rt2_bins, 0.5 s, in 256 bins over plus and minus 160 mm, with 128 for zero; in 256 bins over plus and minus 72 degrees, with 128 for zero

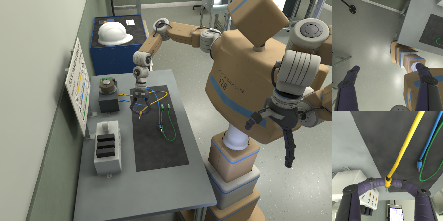R 378 -361 81, 25 40 -88, -86 51 -1, 8, tips 0 -12 129, 0 12 130. L 255 317 473, 0 0 -100, 0 -100 0, 126, tips 0 75 146, 0 -74 147. Base. Camera 696 582 975, -34 -67 -66, -89 46 -1

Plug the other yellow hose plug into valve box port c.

0 159 181 133 128 129 68 255 128 132 125 128 122 123 128 128 128 128 128 128 0 128 128 128 128 128 128 128 128 128
